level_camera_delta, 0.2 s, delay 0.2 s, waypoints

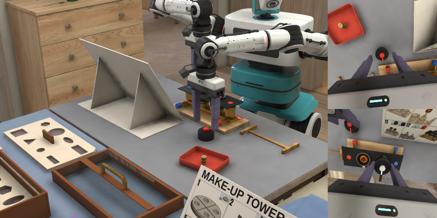R 118 653 1721, 0 100 1, -63 -1 77, 56. L 117 731 1510, 0 100 1, -63 0 78, 76. Base. Camera 791, -1 41 91, 100 3 0

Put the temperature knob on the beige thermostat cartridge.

R500504497499500500494 L499499501499500500500 B500500500
